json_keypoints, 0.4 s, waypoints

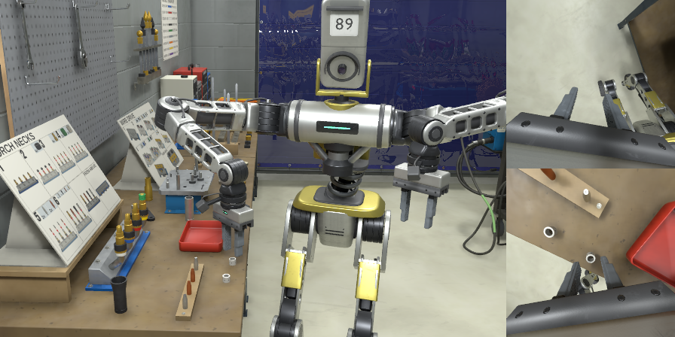R 380 -220 46, 0 0 -100, -54 -84 0, 37. L 375 223 182, 0 0 -100, -46 -89 0, 47. Base. Camera 1493 156 618, -92 -27 -29, -28 96 1
{"right": {"points": [380.1, -220.4, 165.7, 395.7, -196.4, 45.7, 364.7, -244.6, 45.7]}, "left": {"points": [375.0, 223.1, 302.3, 359.4, 193.1, 182.4, 390.5, 252.7, 182.3]}, "base": [0.0, 0.0, 0.000]}

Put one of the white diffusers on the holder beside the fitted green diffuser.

{"right": {"points": [380.6, -221.3, 135.1, 396.1, -197.5, 15.0, 365.1, -245.7, 15.2]}, "left": {"points": [374.8, 223.6, 302.5, 359.2, 193.6, 182.6, 390.3, 253.2, 182.5]}}
